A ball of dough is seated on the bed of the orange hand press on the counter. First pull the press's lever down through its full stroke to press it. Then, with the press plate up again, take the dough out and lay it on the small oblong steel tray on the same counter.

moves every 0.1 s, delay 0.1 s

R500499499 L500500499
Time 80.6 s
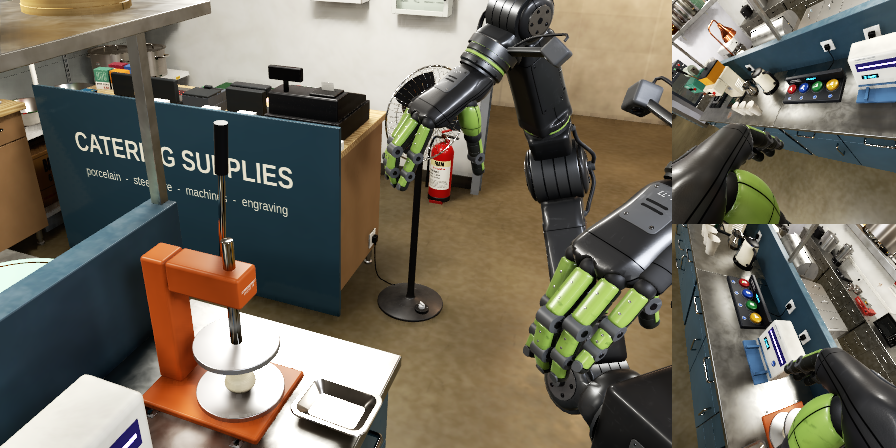C528 R534582439500600500407500463096t515488623i521606624m504606625r487607622l472604602e586596475 L555581355500600500593500537096t515512623i521394624m504394625r487393622l472396602e612584320

R498500503499501501500
R495501509498503501500
R492503516496504502500
R490504520495505503500
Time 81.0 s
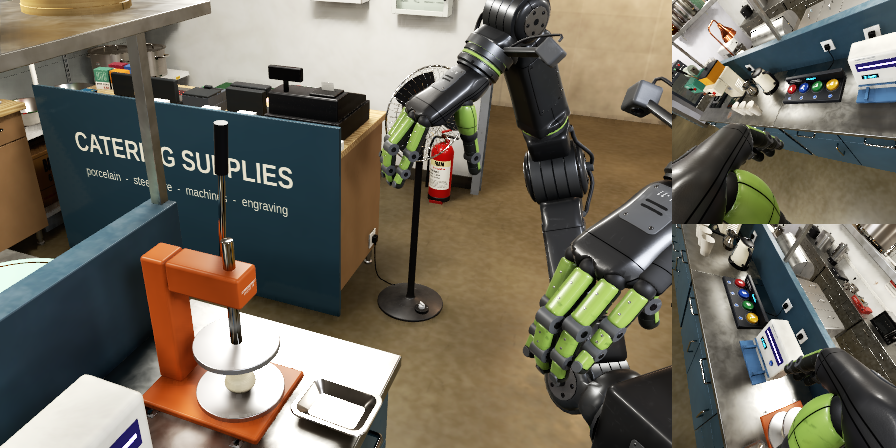C528 R532582443498600496406497466096t515488623i521606624m504606625r487607622l472604602e586598477 L555581355500600500593500537096t515512623i521394624m504394625r487393622l472396602e612584320

R488504523495506503500 L501499499
R487504526494507504500 L501499498
R486504529493507504500
R485505531493508504500
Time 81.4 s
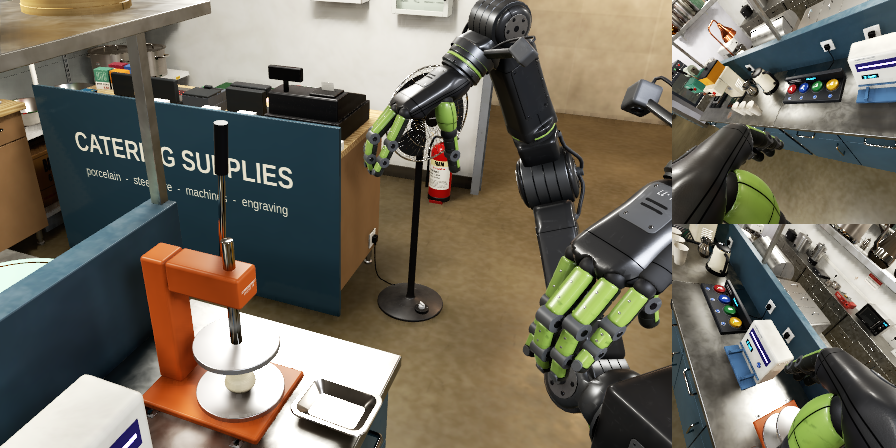C528 R526585455492599487403489476096t515488623i521606624m504606625r487607622l472604602e586604484 L555581355500600500593500537096t515512623i521394624m504394625r487393622l472396602e612584319

R483506534493509505500
R483507535492509505500
R483507536492509505500
R483507537492509505500
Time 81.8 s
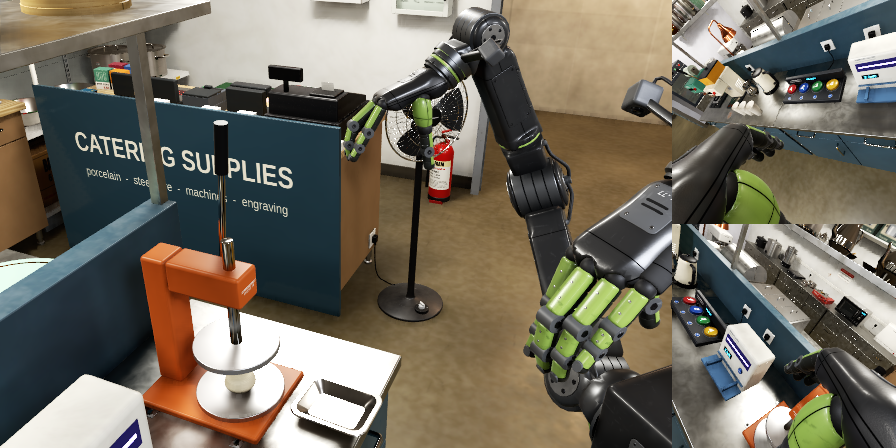C528 R518588470483596477402480491096t515488623i521606624m504606625r487607622l472604602e585612491 L555581355500600500593500537096t515512623i521394624m504394625r487393622l472396602e612584319

R483507537492509505500
R483508537491509505500
R482508537492510505500
R483507536492510505500
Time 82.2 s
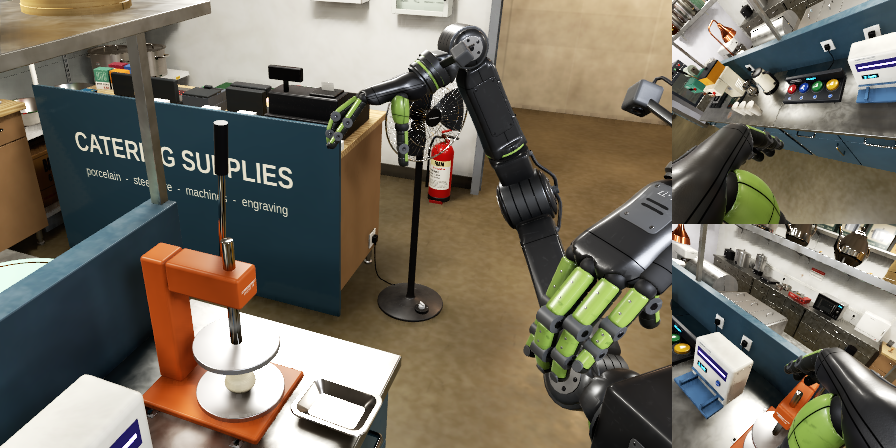C528 R510591487472590468404473508096t515488623i521606624m504606625r487607622l472604602e583620496 L555581355500600500593500537096t515512623i521394624m504394625r487393622l472396602e612584319

R484507534492509505500
R484507533493508505500
R484506532493508504500
R486505529493508504500
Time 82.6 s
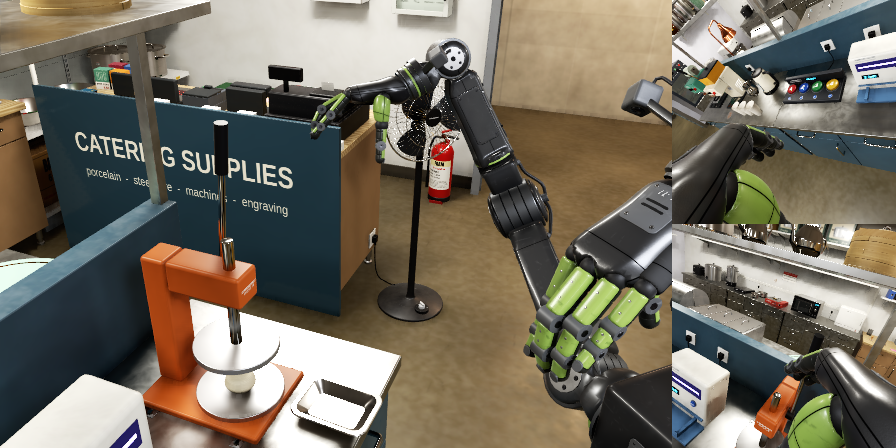C528 R503594502462584462408468523096t515488623i521606624m504606625r487607622l472604602e580625498 L555581355500600500593500537096t515512623i521394624m504394625r487393622l472396602e612584319

R487505524494507504500
R489504522495507504500
R490503518496506503500
R492502516496505502500
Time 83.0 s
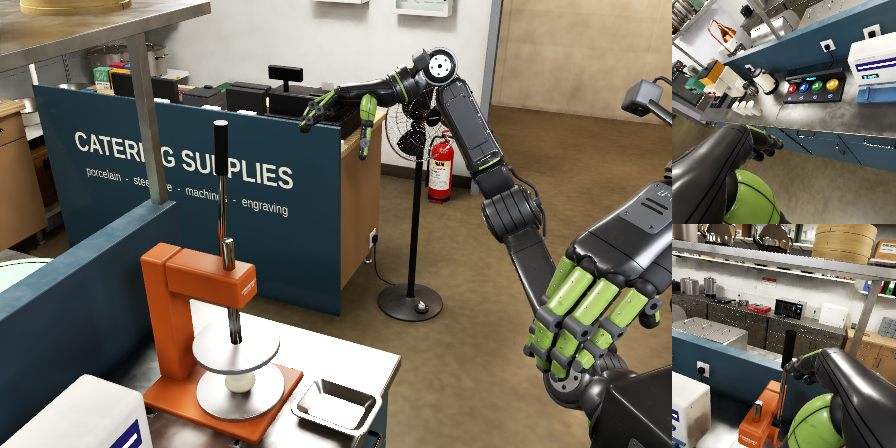C528 R498596512453578459413466535096t515488623i521606624m504606625r487607622l472604602e578627499 L555581355500600500593500537096t515512623i521394624m504394625r487393622l472396602e612584319

R495501510497503502500
R498500503
hold
hold
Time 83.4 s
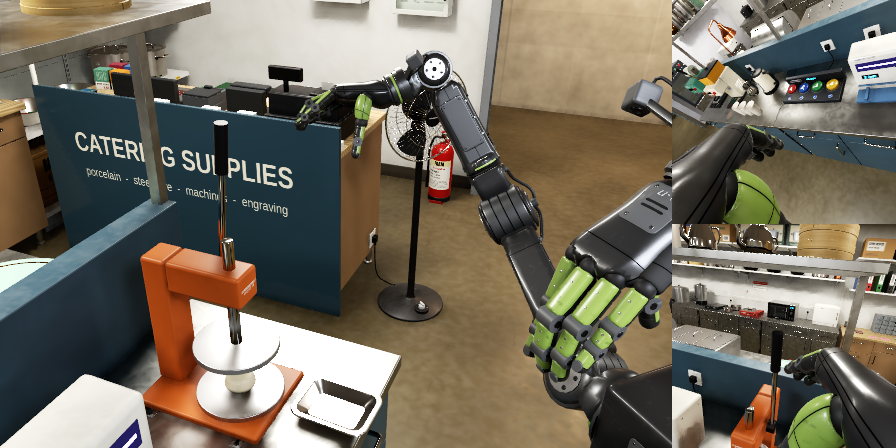C528 R496597516451576458414465538096t515488623i521606624m504606625r487607622l472604602e578628499 L555581355500600500593500537096t515512623i521394624m504394625r487393622l472396602e612584319

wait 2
R500499497
R500498497
R500498497
hold
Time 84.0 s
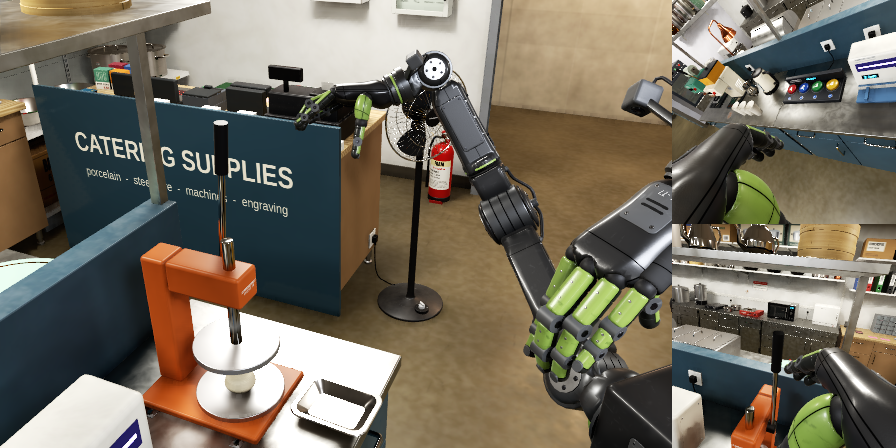C528 R496597515451576458414466538096t515488623i521606624m504606625r487607622l472604602e578628499 L555581355500600500593500537096t515512623i521394624m504394625r487393622l472396602e612584319

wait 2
Rt505503501i500503499
Rt534524502i501513494m500508499r500503499
Rt557554489i503522488m500522494r499512496l498504497
Rt551579468i505531477m500535486r497524488l494507495
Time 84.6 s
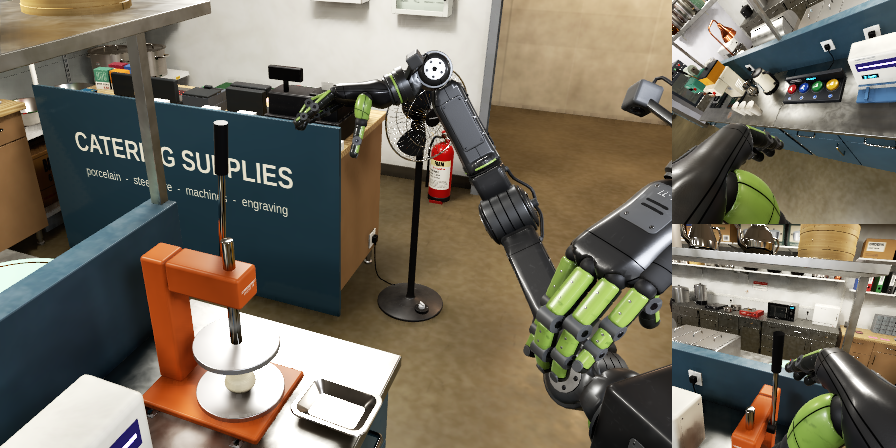C528 R496597515451576458414466538096t538501625i522614621m504612625r487609621l472605602e578628499 L555581355500600500593500537096t515512623i521394624m504394625r487393622l472396602e612584319

Rt513586454i504523481m500531484r496527484l491513489
Rt484564462m501520487l491515486
Rt479535478i501506493m501511490r498510492l494511489
Rt489512492i501502497r499504496
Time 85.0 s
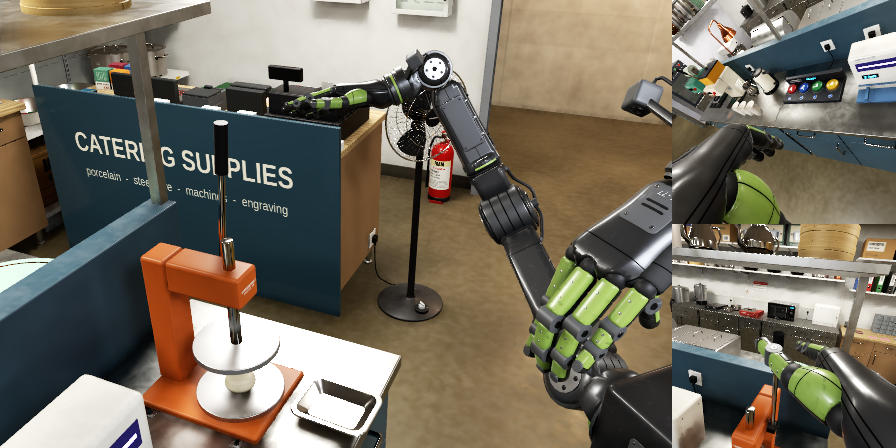C528 R496597515451576458414466538031t565597578i526638604m504648607r483638605l463616593e578628499 L555581355500600500593500537096t515512623i521394624m504394625r487393622l472396602e612584319

Rt497501500i499486507m500493505r500498501l499501498
Rt503497503i498462510m500467516r501480510l501493504
Rt504495504i497451502m500447511r503457511l504475508
Ri498464494m500451500r503449500l506459502
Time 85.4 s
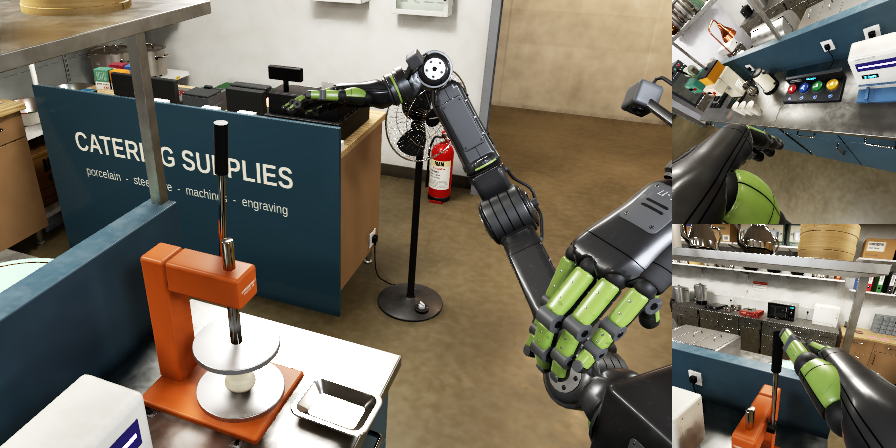C528 R496597515451576458414466538002t561601576i524609614m505628618r484626611l462612595e578628499 L555581355500600500593500537096t515512623i521394624m504394625r487393622l472396602e612584319

Rt503497502m500470494r502462492l505463494
Rt503498501i500493496l502479492
Rt502498501i500496497m500494497
hold
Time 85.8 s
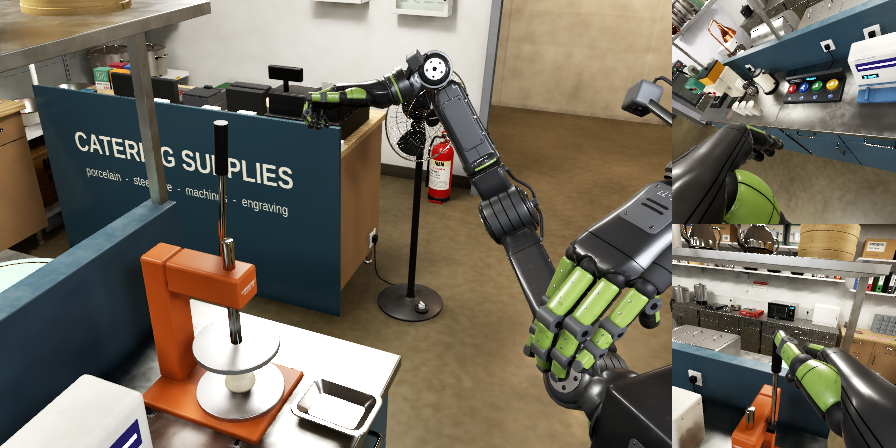C528 R496597515451576458414466538000t565597579i523582606m505587613r486579606l467570592e578628499 L555581355500600500593500537096t515512623i521394624m504394625r487393622l472396602e612584319

R494500500498500501500t500499501
R483502503494501504500l500499499
R474504505491501507500
R472504505488501509500
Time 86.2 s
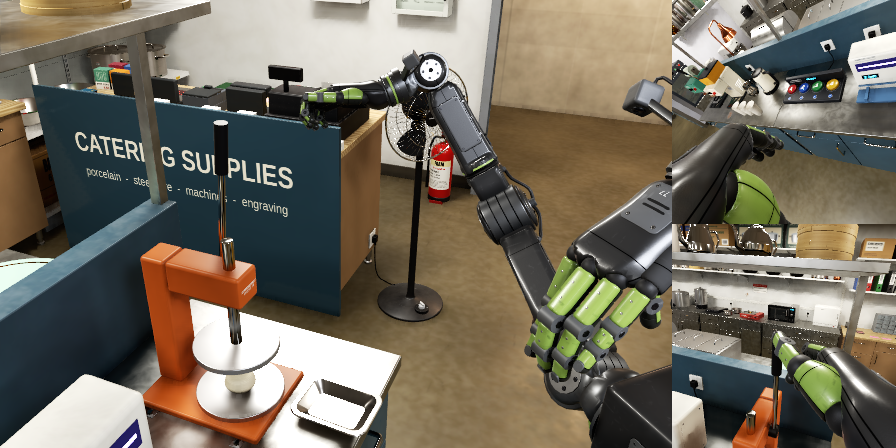C528 R491597516448572454416464541000t565596580i523580605m505585611r487578606l468569591e575629499 L555581355500600500593500537096t515512623i521394624m504394625r487393622l472396602e612584319

R473503505487501510500
R474503504486501510500
R475502503485502510500
R476502502484502511500
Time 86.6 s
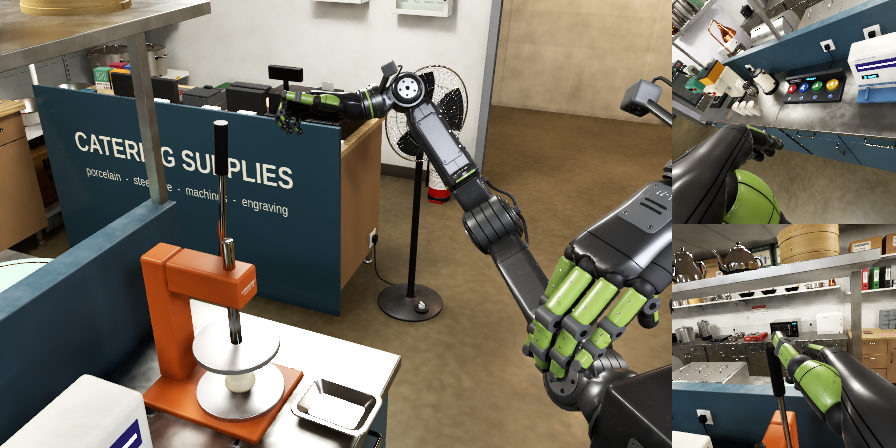C528 R479598518438553442422462549000t565596580i523580605m505585611r487578606l468568591e570635500 L555581355500600500593500537096t515512623i521394624m504394625r487393622l472396602e612584319

R477502502484502512500
R477503503485502511500
R477502504485501511500
R477502504485501511500
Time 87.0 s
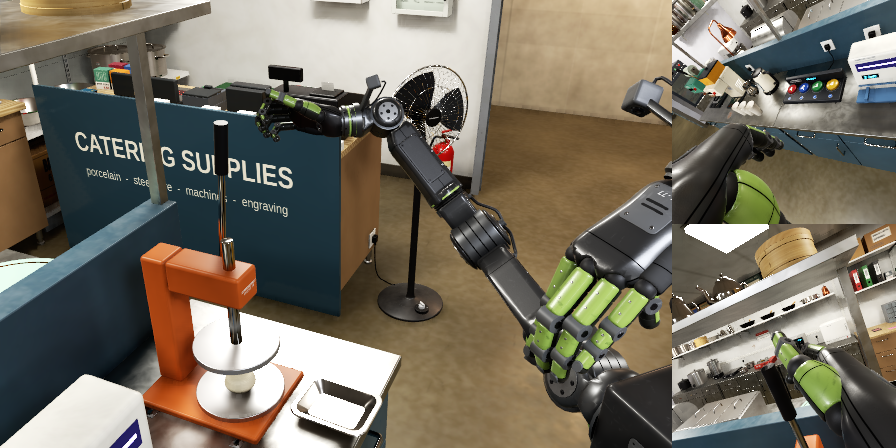C528 R468599520430528434429462560000t565596580i523580605m505585611r487578606l468568591e565643500 L555581355500600500593500537096t515512623i521394624m504394625r487393622l472396602e612584319

R478502504485502511500
R479501503485502511500
R480502502486501510500
R482501498487501509500
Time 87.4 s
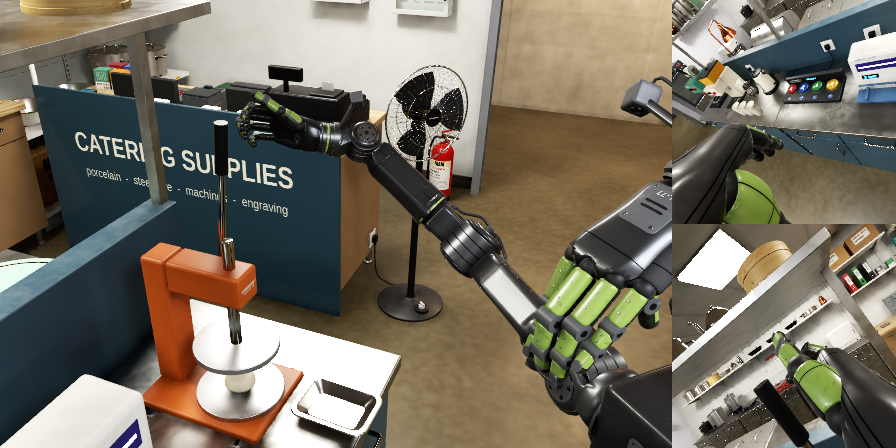C528 R458599522426501432436466569000t565596580i523580605m505585611r486578606l468568591e561646499 L555581355500600500593500537096t515512623i521394624m504394625r487393622l472396602e612584319

R482499494489502508500
R482497490490501507500
R483496487492501506500
R485495487494501504500
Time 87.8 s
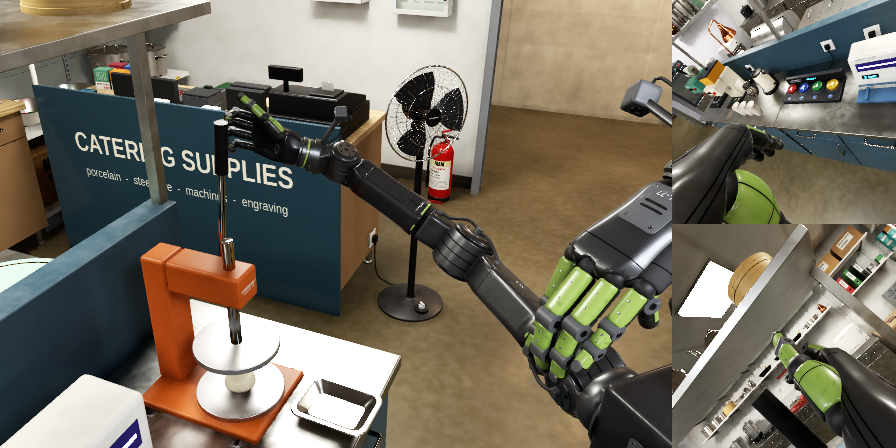C528 R449598520426482435441470575000t565596580i523580605m505585611r486578606l468568591e558646498 L555581355500600500593500537096t515512623i521394624m504394625r487393622l472396602e612584319

R488495487497500502500
R491496487499500501500
R494498487
R497498487
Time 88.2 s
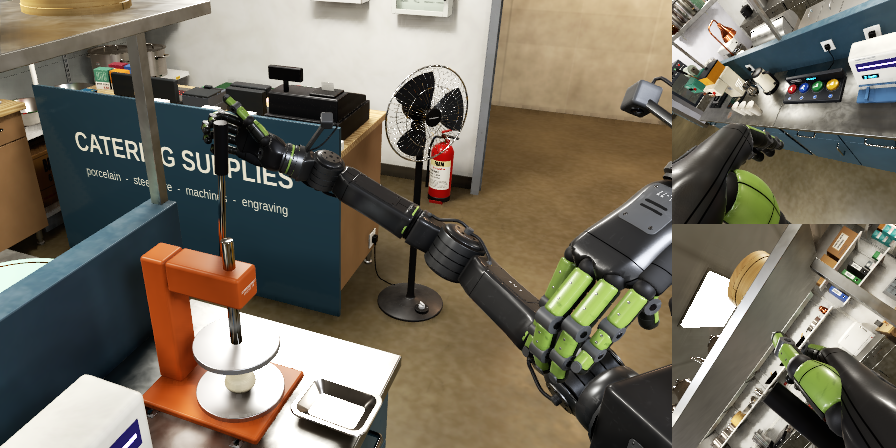C528 R444597515427477436442471576000t565596580i523580605m505585611r486578606l468568591e554646496 L554581355500600500593500537096t515512623i521394624m504394625r487393622l472396602e612584319

R500498488
R503498490
R504499491e501508503
R504500492
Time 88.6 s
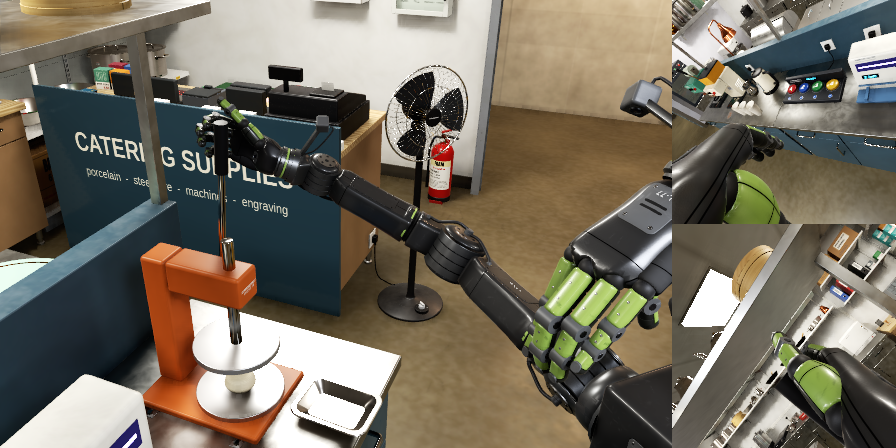C528 R443596511427477436442471576000t565596580i523580605m505585611r486578606l468568591e555648497 L554581355500600500593500537096t515512623i521394624m504394625r487393622l472396602e612584319

R504501494
hold
hold
hold
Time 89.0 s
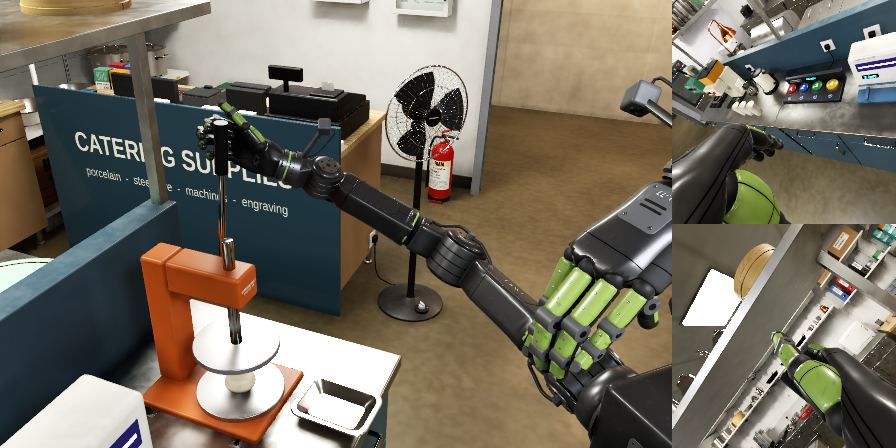C528 R444597510426477436442471577000t565596580i523580605m505585611r486578606l468568591e556649497 L554581355500600500593500537096t515512623i521394624m504394625r487393622l472396602e612584319

hold
hold
R503498499
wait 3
R508499494500499501500
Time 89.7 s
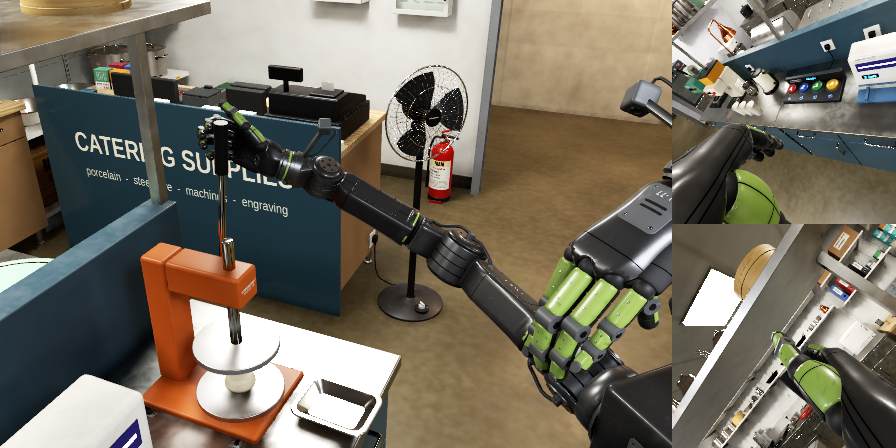C528 R444597510427477436442471576000t565596580i523580605m505585611r486578606l468568591e556650498 L554581355500600500593500537096t515512623i521394624m504394625r487393622l472396602e612584319

R513499490501497502500
R515500491502496503500l500499500
R517500494503495504500
R519501494503494504500
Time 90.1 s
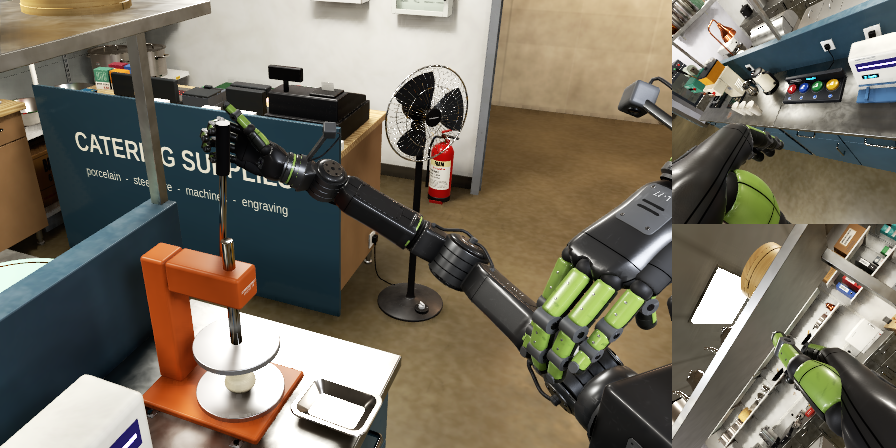C528 R448598506430476432440468573000t565596580i523581605m505585611r486578606l468569591e559654500 L554581355500600500593500537096t515512623i521394624m504394625r487393622l472396602e612584319

R521501494504494504500
R522502493504493505500
R522503493505493505500i501499500l501498499
R523505492506493505500
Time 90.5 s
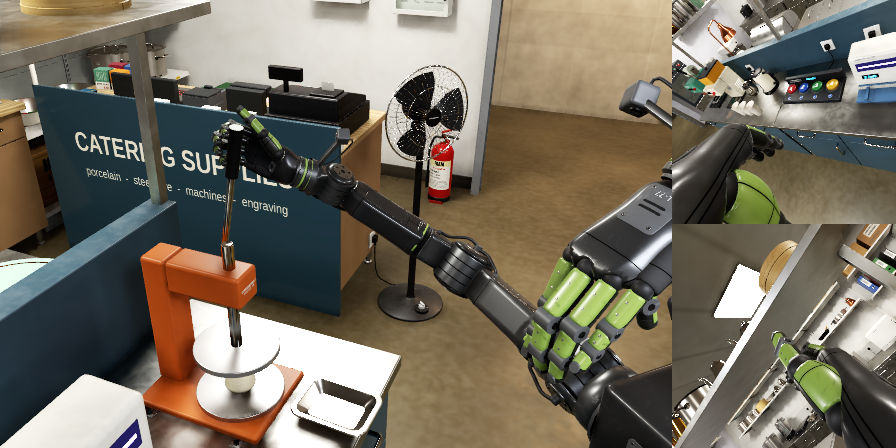C528 R455599503439476424435460565000t565596580i523581605m505585611r486578606l468570592e562659501 L554581355500600500593500537096t515512623i521394624m504394625r487393622l472396602e612584319

R524506492506492505500
R524507492506492505500
R525508492507492505500l500497499
R525510492508492505500
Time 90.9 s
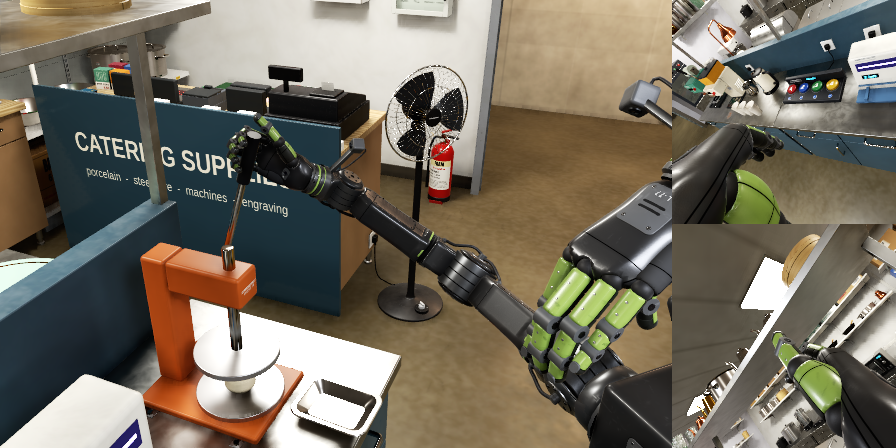C528 R464603500450479416432450553000t565596580i524580605m505585611r486578606l468570591e564665502 L554581355500600500593500537096t515512623i521394624m504394625r487393622l472396602e612584319

R525511492508493505500i499500500e502518499
R525512493508493504500l501497499e500518498
R524513494508492504500e500516497
R522514494509493504500e498513497
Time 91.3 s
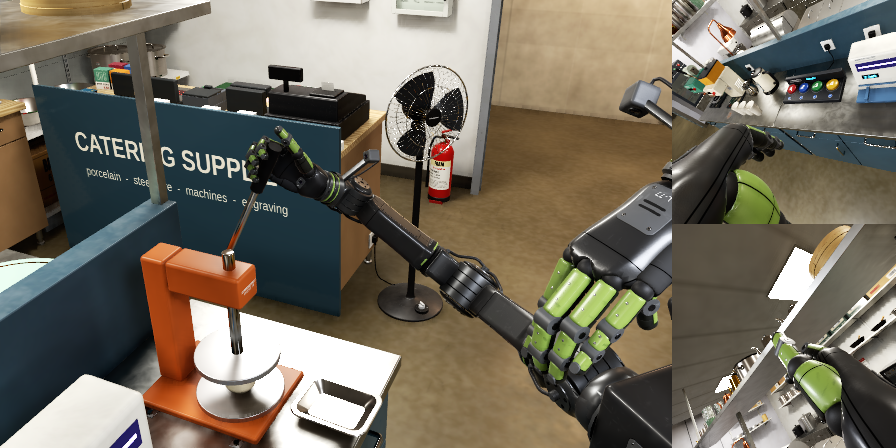C528 R474608496462487408430439538000t565596580i523580605m505585611r486578606l468569591e565671501 L554581355500600500593500537096t515512623i521394624m504394625r487393622l472396602e612584319

R521515494509494504500e498513497
R520515494509494504500e497512496
R520517494508494504500e497512497
R518516495508495503500e498512496
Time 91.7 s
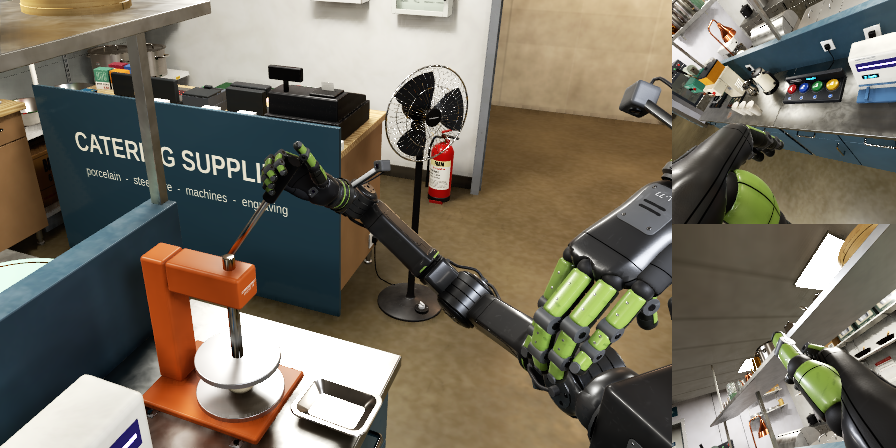C528 R482615493472497404432430522000t565596580i523580605m505585611r486578606l469569591e563676500 L554581355500600500593500537096t515512623i521394624m504394625r487393622l472396602e612584319

R516515495508496503500l500496499e496509497
R515514495508496503500
R514514496508496502500
R513514496507497501500t499500500
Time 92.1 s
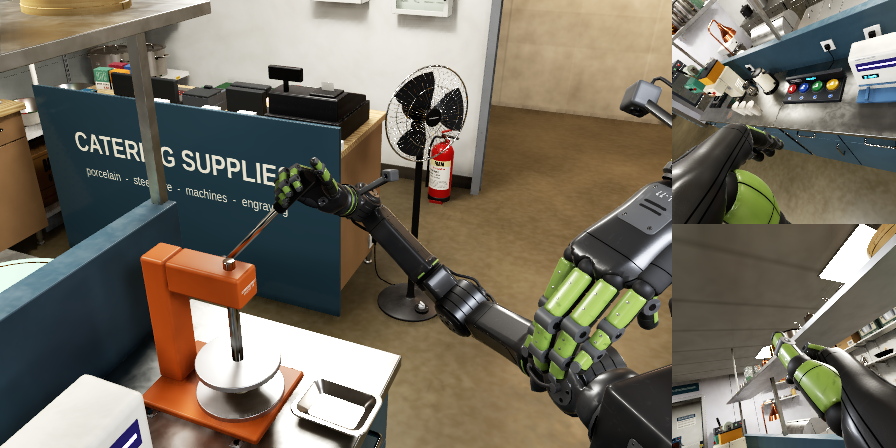C528 R488622491479507403435424508000t565596580i523580605m505585611r486578606l468569591e563679499 L554581355500600500593500537096t515512623i521394624m504394625r487393622l472396602e612584319

R511513496506498501500
R509511496505498501500
R508509497504498501500
R505506498503499500500
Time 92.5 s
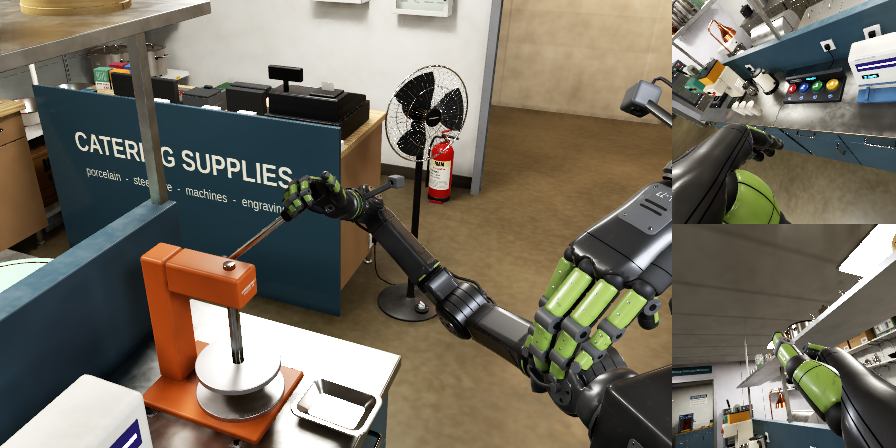C528 R492627490482516403437422499000t564595580i523580605m505585611r486578606l468569591e563680499 L554581355500600500593500537096t515512623i521394624m504394625r487393622l472396602e612584319

hold
Ri501500500
R502501499
R502502499
R504504498501500499500t499501500
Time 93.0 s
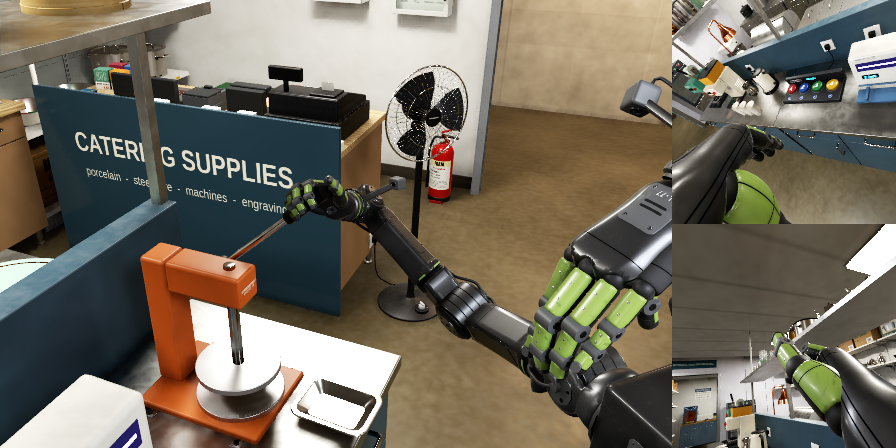C528 R493628490483518403438422496000t564595580i524580605m505585611r486578606l468569591e563680499 L554581355500600500593500537096t515512623i521394624m504394625r487393622l472396602e612584319

R505507498502500500500
R507509498504499501500
R508511498505498501500i499500500
R508513498506498501500
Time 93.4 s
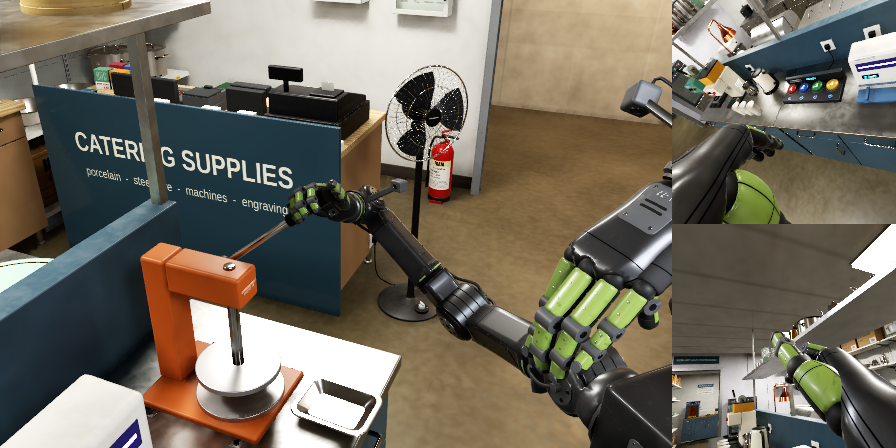C528 R495631490484522404440421491000t565595580i524580605m505585611r486578606l468569591e563681499 L554581355500600500593500537096t515512623i521394624m504394625r487393622l472396602e612584319

R509515497506499501500
R509517497507499501500t498501500l500497500
R509518498508499501500
R509519498508499502500i500500501
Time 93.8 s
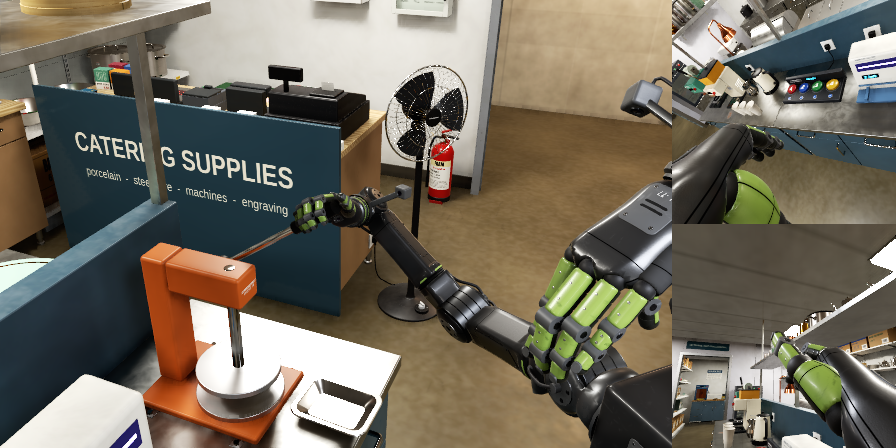C528 R498637489486532406444420481000t565595580i523580605m505585611r486578606l468569591e564682498 L555581355500600500593500537096t515512623i521394624m504394625r487393622l472396602e612584319

R508519498508499502500t497501500
R507519498509499501500
R507519498509499501500l501496499
R506519498508499501500
